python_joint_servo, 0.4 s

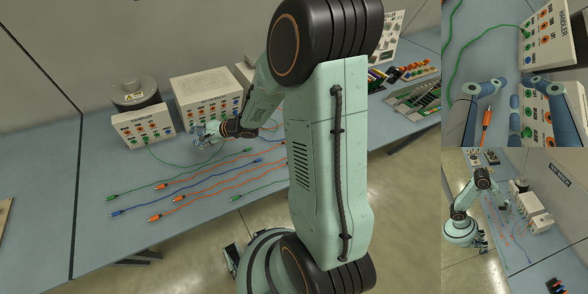R joints 7 27 127 -68 -47 81, 497 107 103, 55 61 -58, 84 -36 41, 31, tips 0 -23 146, 20 12 146, -20 12 147. Torso joints 280. Base. Head -22 55. Camera 39 183 670, 53 -21 -82, -38 -93 0
arm.servo_j([0.117, 0.466, 2.223, -1.191, -0.816, 1.421])
arm.gripper.move(0.031)
arm.move_thumb(0.000, -0.023, 0.146)
arm.move_index(0.020, 0.012, 0.146)
arm.move_middle(-0.020, 0.012, 0.147)
torso.move(0.280)
base.move(0.000, 0.000, 0.000)
head.move(-0.385, 0.961)

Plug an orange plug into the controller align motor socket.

arm.servo_j([0.305, 0.608, 1.972, -1.736, -1.004, 1.571])
arm.move_index(0.020, 0.011, 0.147)
